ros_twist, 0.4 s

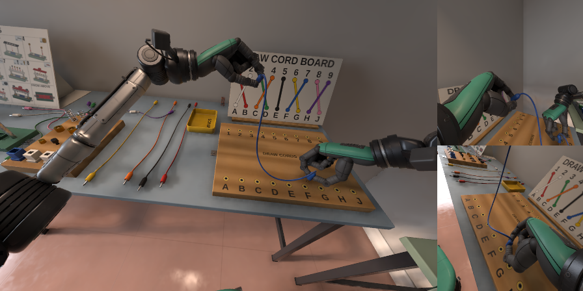R 386 -316 849, -8 30 -95, 92 39 5, 2, tips 18 33 107, 18 56 109, 6 45 63, -10 43 56, -22 42 51. L 538 -175 1052, -36 -81 -47, -46 59 -66, 1, tips 15 -36 124, 16 -58 125, 7 -45 62, -10 -42 56, -22 -41 51. Base. Camera 215 -18 1164, 71 -18 -69, -19 -98 6

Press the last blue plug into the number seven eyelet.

right_twist: {linear: {x: -0.012, y: 0.009, z: 0.001}, angular: {x: 0.00, y: 0.01, z: 0.00}}
right_gripper: {position: 0.000}
right_thumb: {thumb_x: -0.001, thumb_y: 0.003, thumb_z: -0.003}
right_index: {index_x: 0.001, index_y: -0.008, index_z: -0.006}
right_middle: {middle_x: 0.000, middle_y: 0.000, middle_z: 0.000}
right_ring: {ring_x: 0.000, ring_y: 0.000, ring_z: 0.000}
right_little: {little_x: 0.000, little_y: 0.000, little_z: 0.000}
left_twist: {linear: {x: 0.000, y: 0.000, z: 0.000}, angular: {x: 0.00, y: 0.00, z: 0.00}}
left_gripper: {position: 0.001}
left_thumb: {thumb_x: 0.000, thumb_y: 0.000, thumb_z: 0.000}
left_index: {index_x: 0.000, index_y: 0.000, index_z: 0.000}
left_middle: {middle_x: 0.000, middle_y: 0.000, middle_z: 0.000}
left_ring: {ring_x: 0.000, ring_y: 0.000, ring_z: 0.000}
left_little: {little_x: 0.000, little_y: 0.000, little_z: 0.000}
cmd_vel: {linear: {x: 0.000, y: 0.000}, angular: {z: 0.000}}
